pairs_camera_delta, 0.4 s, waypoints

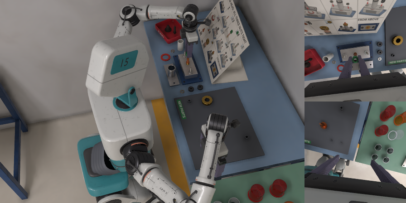R 228 224 1376, 4 59 81, 32 76 -57, 128. L 185 -248 1797, 4 59 81, 20 79 -58, 24. Base. Camera 1425, -4 -59 -81

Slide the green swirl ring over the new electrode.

R: position x=+0 y=+0 z=+0 | L: position x=+1 y=+6 z=+9 grip=-8 | base forward=+0 left=+0 turn_left=+0.0
